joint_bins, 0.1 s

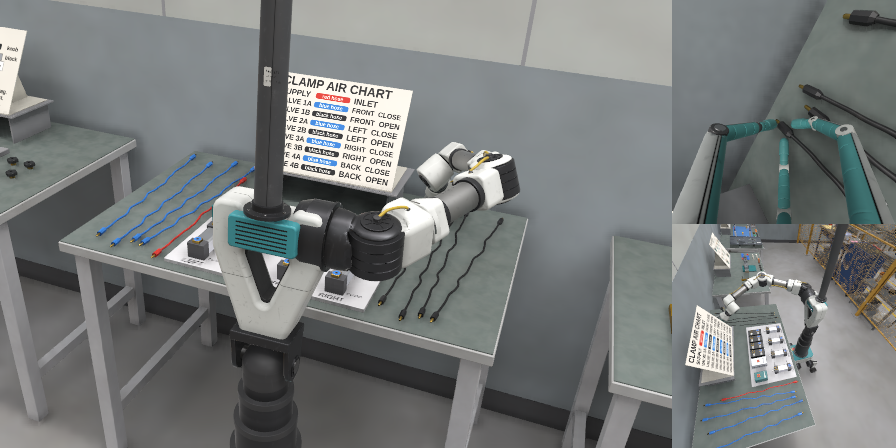R joints 102 32 -116 64 -114 38 57, 887 -231 859, 73 -6 -68, -68 6 -73, 26, tips 0 -19 199, 17 10 200, -17 10 200. Torso joints 280. Base. Camera -998 -439 1803, 84 25 -48, 31 -95 5

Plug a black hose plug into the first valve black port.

127 127 128 126 128 128 127 40 128 128 128 128 128 128 128 128 128 128 128 128 128
